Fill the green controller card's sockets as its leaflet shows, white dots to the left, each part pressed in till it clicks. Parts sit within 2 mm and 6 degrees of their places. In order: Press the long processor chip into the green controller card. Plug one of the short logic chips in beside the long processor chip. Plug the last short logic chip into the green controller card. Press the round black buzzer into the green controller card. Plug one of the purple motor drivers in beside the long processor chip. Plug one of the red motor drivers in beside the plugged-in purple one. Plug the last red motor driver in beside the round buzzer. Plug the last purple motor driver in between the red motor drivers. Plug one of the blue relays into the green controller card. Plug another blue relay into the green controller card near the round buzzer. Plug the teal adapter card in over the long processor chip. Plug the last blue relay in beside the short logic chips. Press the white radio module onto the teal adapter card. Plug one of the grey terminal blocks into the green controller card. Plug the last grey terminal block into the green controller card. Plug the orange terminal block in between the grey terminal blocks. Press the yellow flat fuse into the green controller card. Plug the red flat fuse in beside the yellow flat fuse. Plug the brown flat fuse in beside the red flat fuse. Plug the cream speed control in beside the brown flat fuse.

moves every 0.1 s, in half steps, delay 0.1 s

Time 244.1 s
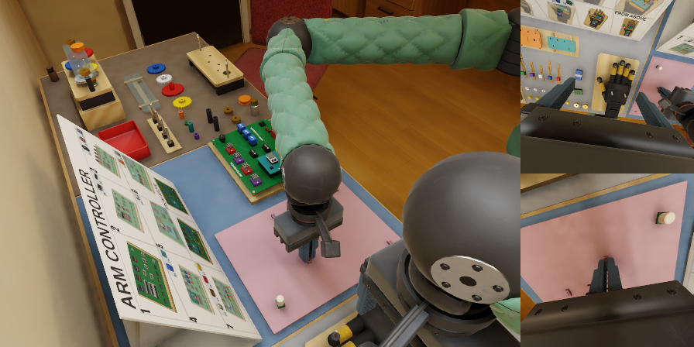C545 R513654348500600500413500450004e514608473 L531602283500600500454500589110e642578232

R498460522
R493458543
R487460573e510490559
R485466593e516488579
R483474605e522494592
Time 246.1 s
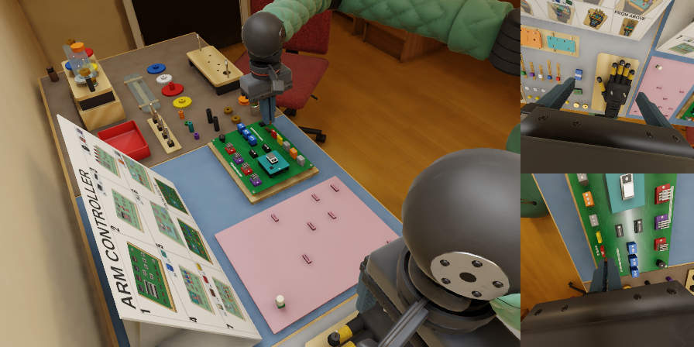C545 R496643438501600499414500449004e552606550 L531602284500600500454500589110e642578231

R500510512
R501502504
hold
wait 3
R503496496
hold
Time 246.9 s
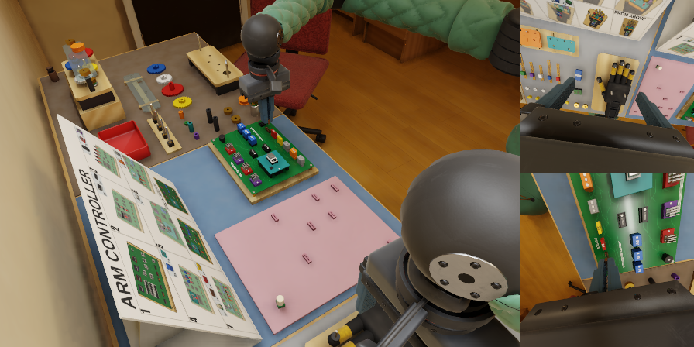C545 R496645440500600500414500450004e553606551 L530602284500600500454500589110e642578232

hold
hold
R504510501
R504522501
R502526500
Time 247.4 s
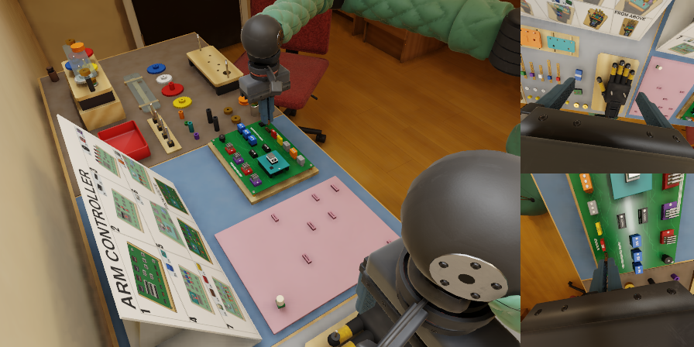C545 R496645440500600500414500450004e553606551 L531602284500600500454500589110e642578232

R502522500
R502518500
R502514498
R502508498
R502504498
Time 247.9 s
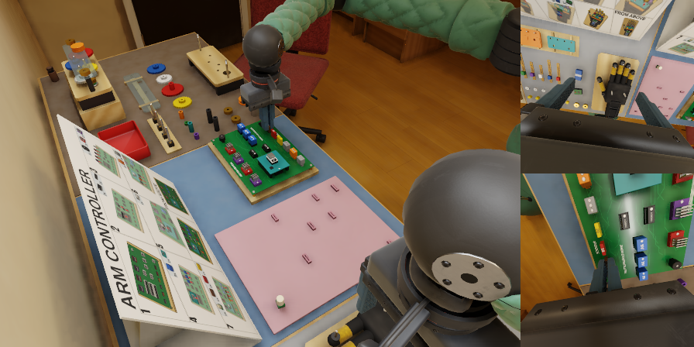C545 R496650440500600499414500450004e554607552 L531601284500600500454500589110e642578232

R502502498
hold
hold
R502502498502500500514
R502502498502500500509
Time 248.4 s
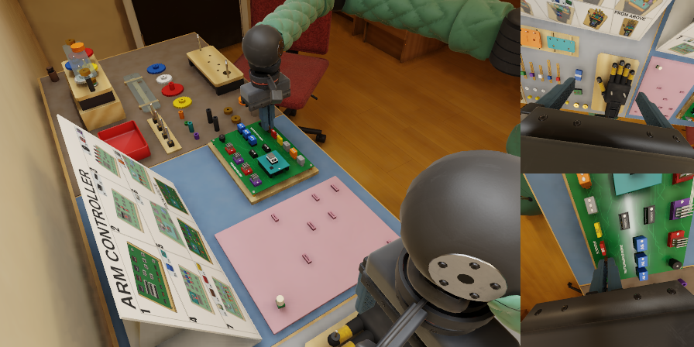C545 R496650440500600500414500450004e554608552 L530602284500600500454500589110e642578232

R502502498500500500500
hold
R502494500
R504480501
R505468495e490488488
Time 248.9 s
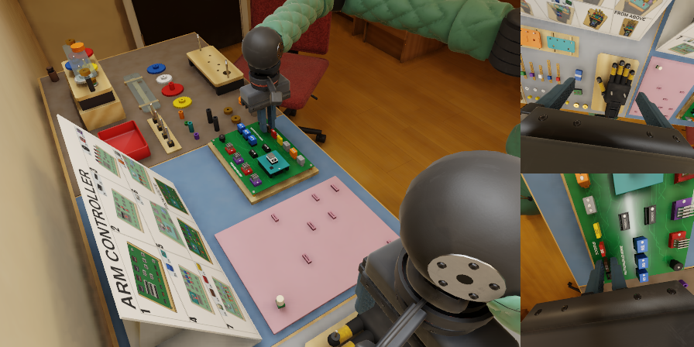C545 R496651440500600500414500449013e553608552 L530602284500600500454500589110e642578232

R504462472
R504464444500502500511
R505474415
R505478397500504500500
R507484387500506500500e428496405
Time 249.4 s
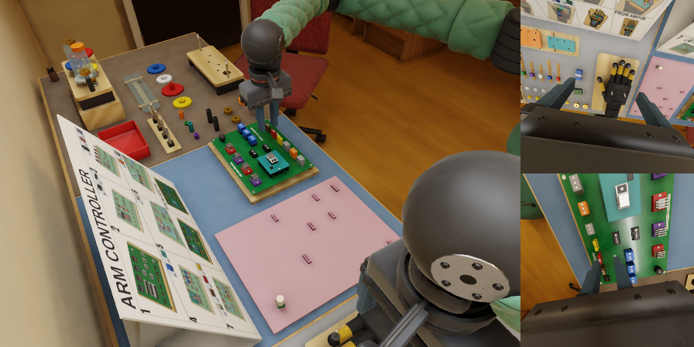C545 R496643430500600500413500450024e546605544 L531602284500600500454500589110e642578231

R510486384500506502500e430492402
R508488383500506502500e434494396
R507490387500506500500e439500398
R508494383500506500500e441502390
R506496383500506500500e447496389
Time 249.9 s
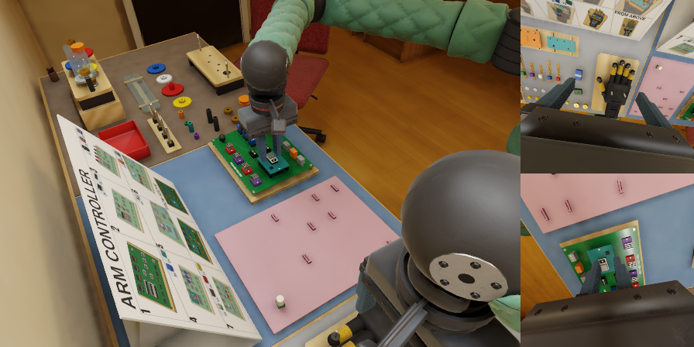C545 R498641397501600500410501456024e527603515 L531602284500600500454500589110e642578232

R507500385500506502500
R508500383500506502500
R506498383498506500500
R506502383498506500500
R507506385500508502500e473500382
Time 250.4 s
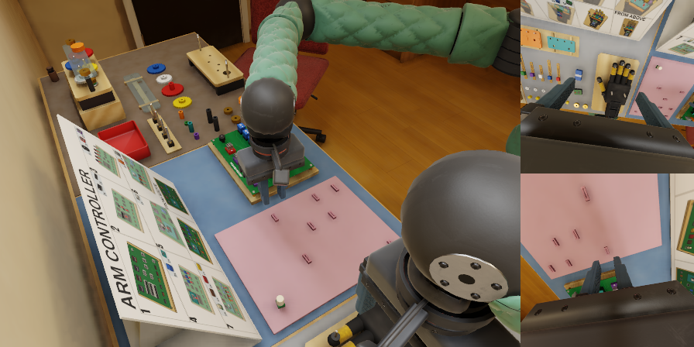C545 R499641367501600500408501461024e517603487 L531602284500600500454500589110e642578232

R507508385500508502500
R507510385500506502500
R506512391498506500500
R505516399e494512392
R504518413500504502500e499510408
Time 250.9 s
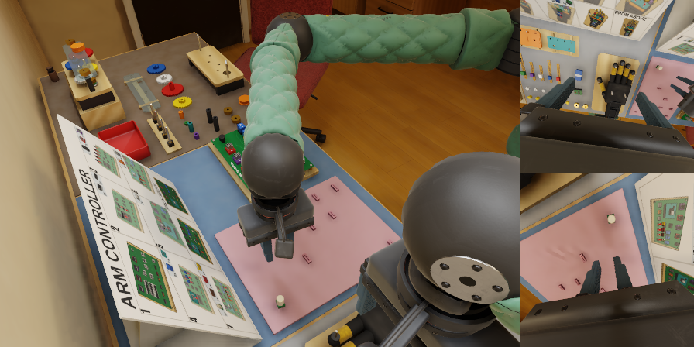C545 R500645337501600500406501466024e513603459 L531602283500600500454500589110e642578232

R504518440e500510429
R503518464
R501508486498500500500
R502504498
hold
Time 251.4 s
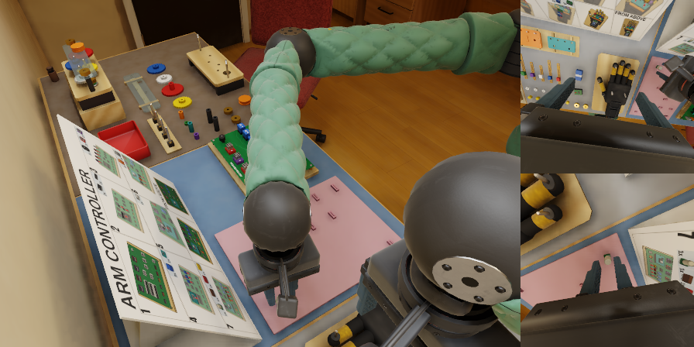C545 R500649325500600501405500468024e513604449 L531602283500600500454500589110e642578232

hold
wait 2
R499498504
R499498506
hold
hold
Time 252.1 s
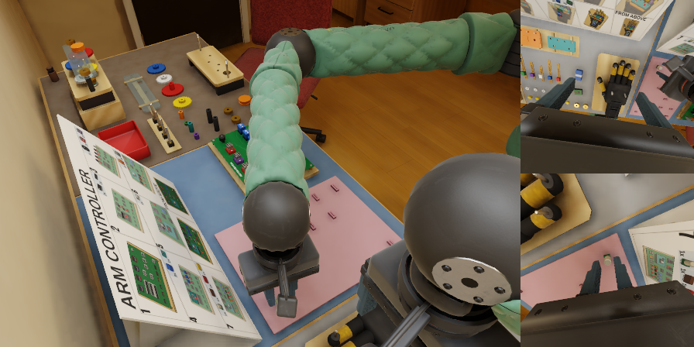C545 R500649325500600500405500468024e513604450 L531602283500600500454500589110e642578232

hold
R502510500500502500500
R500522500
R500526500
R500518502
R502510502
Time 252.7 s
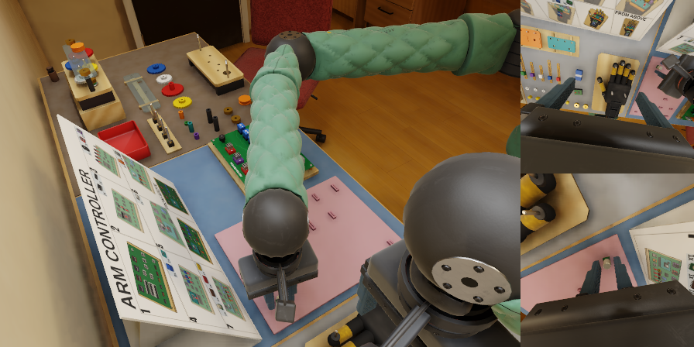C545 R500653325500600500405500468024e513606450 L531602283500600500454500589110e642578232

hold
R502498500
R502496500500500500483
hold
hold
